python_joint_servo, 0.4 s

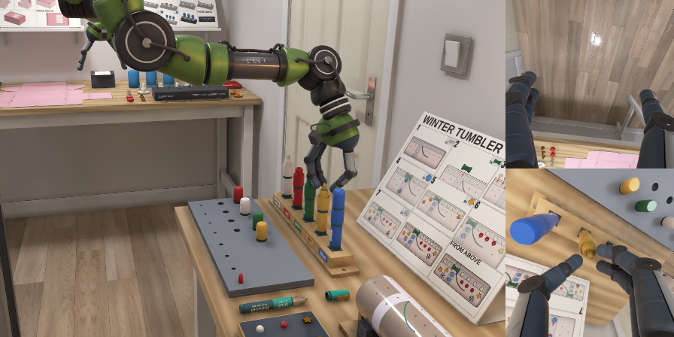R joints 3 18 69 -29 -70 -117, 590 -281 132, -8 11 -99, -49 86 13, 16, tips 0 -18 145, 12 17 146, -12 15 146. L joints 65 32 64 -38 -110 -74, 253 741 238, 0 0 -100, -100 0 0, 126, tips 0 75 145, 12 -74 147, -12 -74 147. Torso joints 841. Base. Camera 72 -1178 519, 34 88 -33, 93 -36 2
right.servo_j([0.051, 0.312, 1.196, -0.505, -1.227, -2.042])
right.gripper.move(0.016)
right.move_thumb(0.000, -0.018, 0.145)
right.move_index(0.012, 0.017, 0.146)
right.move_middle(-0.012, 0.015, 0.146)
left.servo_j([1.135, 0.550, 1.116, -0.669, -1.922, -1.290])
left.gripper.move(0.126)
left.move_thumb(0.000, 0.075, 0.145)
left.move_index(0.012, -0.074, 0.147)
left.move_middle(-0.012, -0.074, 0.147)
torso.move(0.841)
base.move(0.000, 0.000, 0.000)

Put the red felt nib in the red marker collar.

right.servo_j([0.052, 0.303, 1.242, -0.499, -1.259, -2.062])
right.gripper.move(0.015)
right.move_thumb(0.000, -0.017, 0.145)
